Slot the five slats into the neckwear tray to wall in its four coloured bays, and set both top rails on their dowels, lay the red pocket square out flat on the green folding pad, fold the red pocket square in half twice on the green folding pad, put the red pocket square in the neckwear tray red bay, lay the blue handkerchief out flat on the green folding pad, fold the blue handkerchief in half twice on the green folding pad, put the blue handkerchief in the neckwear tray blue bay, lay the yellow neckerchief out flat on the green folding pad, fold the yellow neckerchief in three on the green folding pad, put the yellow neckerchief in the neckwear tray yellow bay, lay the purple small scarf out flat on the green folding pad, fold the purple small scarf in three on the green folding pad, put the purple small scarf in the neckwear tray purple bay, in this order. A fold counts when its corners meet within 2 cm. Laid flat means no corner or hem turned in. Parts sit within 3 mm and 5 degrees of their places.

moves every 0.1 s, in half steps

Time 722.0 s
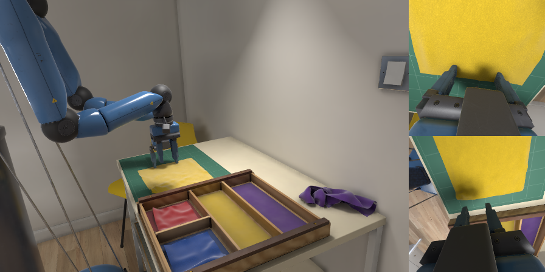C518 R460597481500600500592500540040e399545429 L448624533500600499409500460090e372542523

L500502500
L500504500
L500504500
L500504500
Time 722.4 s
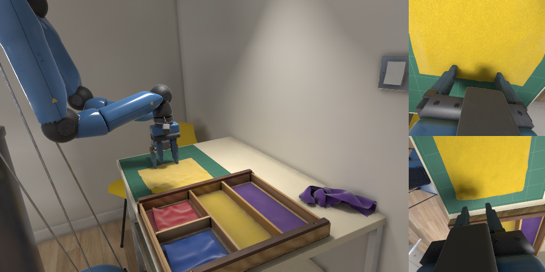C518 R460597481500600500592500540040e399545429 L448625533500600499409500460089e372542523

L499506499
hold
L499504501
L497504506
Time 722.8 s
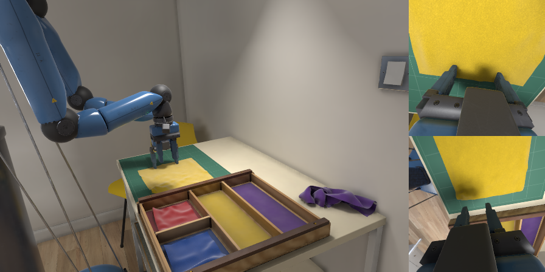C518 R459597481500600500592500540040e399545429 L448625533500600500408500460089e372542523

L495504509
L492506512
L491506513
L491504516
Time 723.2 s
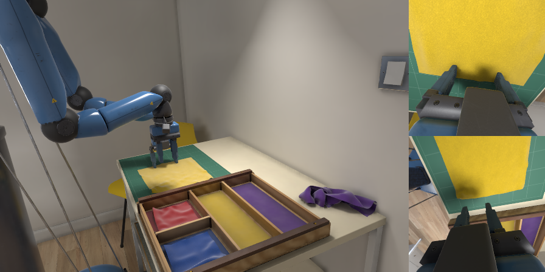C518 R460597481500600500592500540040e399545429 L447625535500600499409500460090e371542524

L490504517
L491506516501500501500
L492506515
L492504515
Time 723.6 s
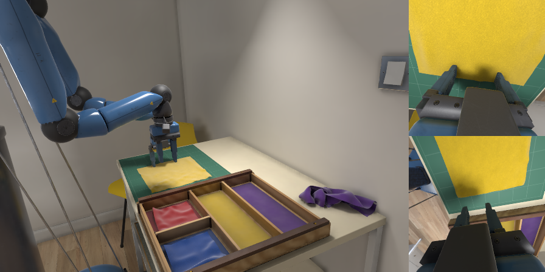C518 R459597481500600500592500540040e399545429 L445625539500600500409500460090e371542524

L492504512
L493504510
L495506509
L495506506
